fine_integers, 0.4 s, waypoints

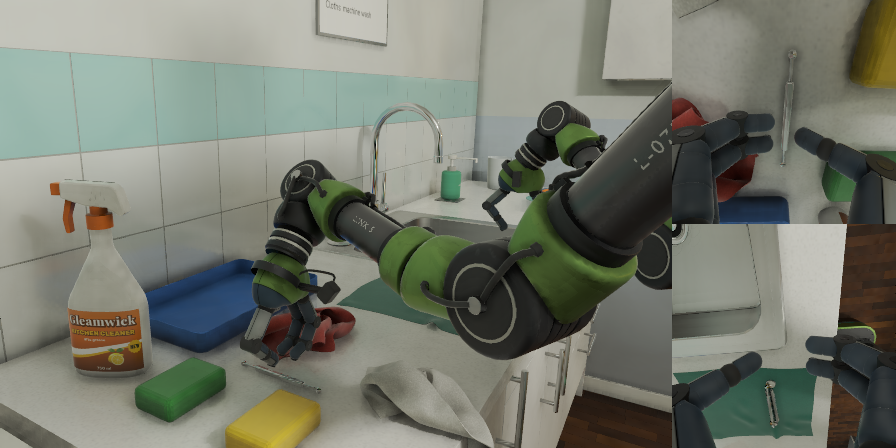R 456 -516 102, -1 0 -100, -100 -2 1, 39, tips 0 -29 130, 12 27 131, -12 27 131. L 609 80 25, 0 4 -100, 2 100 4, 18, tips 0 18 129, 12 -17 130, -12 -17 131. Base. Camera 184 599 381, 53 -81 -24, -84 -55 1
45604,-51625,10228,22385,-21978,-55,3878,0,-2859,12974,1152,2732,13108,-1151,2727,13116,60920,7994,2470,353,31404,615,1760,0,1805,12895,1152,-1662,13042,-1151,-1669,13054,0,0,0

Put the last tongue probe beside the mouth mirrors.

45612,-51610,10237,22384,-21976,-52,3889,0,-2865,12967,1151,2743,13099,-1151,2738,13107,60931,8393,-397,28,31345,528,1743,0,1812,12890,1152,-1623,13035,-1151,-1630,13046,15,-2,0
